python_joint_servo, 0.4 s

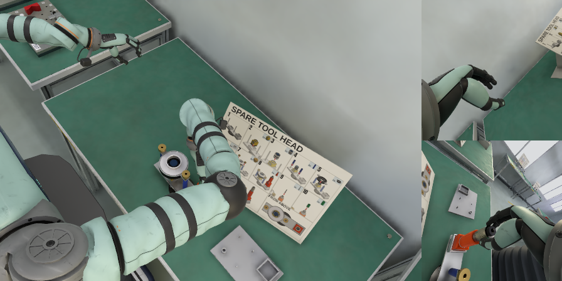R joints 74 27 -87 77 136 -136 -124, 423 -138 215, 0 1 -100, -48 -87 0, 30, tips 13 18 105, 20 60 106, 5 60 105. L joints 16 73 -29 120 38 -38 64, 478 289 321, 40 -20 -89, -88 19 -43, 34, tips 13 -16 105, 20 -62 106, 5 -62 105. Torso joints 428. Base. Camera 88 -429 1080, 42 36 -83, 75 -65 10
right.servo_j([1.291, 0.473, -1.522, 1.340, 2.373, -2.382, -2.167])
right.gripper.move(0.030)
right.move_thumb(0.013, 0.018, 0.105)
right.move_index(0.020, 0.060, 0.106)
right.move_middle(0.005, 0.060, 0.105)
left.servo_j([0.281, 1.269, -0.502, 2.087, 0.670, -0.666, 1.112])
left.gripper.move(0.034)
left.move_thumb(0.013, -0.016, 0.105)
left.move_index(0.020, -0.062, 0.106)
left.move_middle(0.005, -0.062, 0.105)
torso.move(0.428)
base.move(0.000, 0.000, 0.000)

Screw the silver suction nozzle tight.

right.servo_j([1.282, 0.474, -1.516, 1.387, 2.312, -2.412, -2.225])
right.gripper.move(0.029)
right.move_middle(0.005, 0.059, 0.105)
left.servo_j([0.281, 1.269, -0.502, 2.085, 0.670, -0.665, 1.111])
